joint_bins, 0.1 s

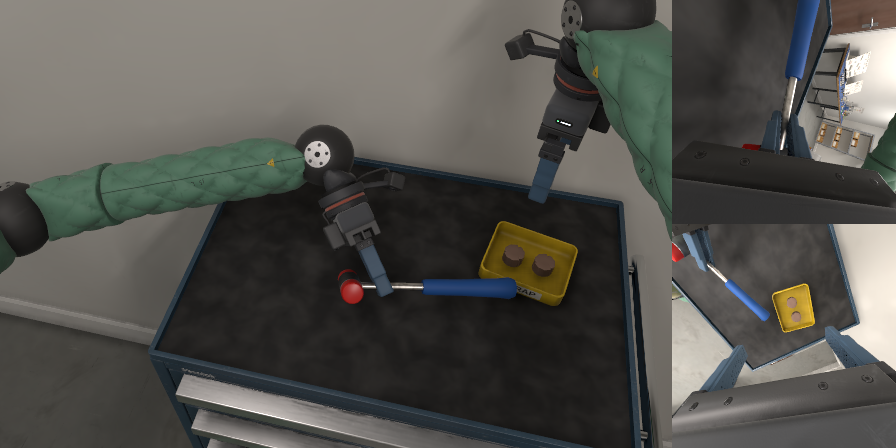R joints 103 58 -87 93 -83 105 134, 804 -437 255, -1 -1 -100, 99 -14 -1, 110. L joints 66 12 -68 89 -68 75 16, 673 -265 63, -51 -64 -57, -54 -27 79, 10. Torso joints 684. Camera 177 -386 817, 59 23 -77, 36 -93 0

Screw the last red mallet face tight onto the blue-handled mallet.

128 128 128 128 128 128 128 254 130 127 126 129 124 131 123 1 128
